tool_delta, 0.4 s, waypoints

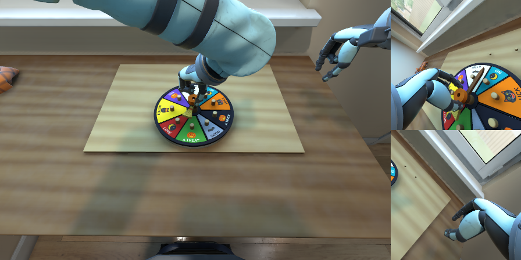R 291 232 310, -1 100 0, 0 0 100, 14, tips 13 21 105, 13 58 106, 5 37 62. L -6 299 294, 0 100 0, 81 0 -59, 10, tips 2 -23 104, 22 -52 105, 6 -38 59. Base. Head 0 35. Camera 1155, 0 84 54, 100 0 0

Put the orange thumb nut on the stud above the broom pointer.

R500500500500500500501t500500500i500500500m500500499 L500500500500500500498t493499500i507500500m500500499 B500500500
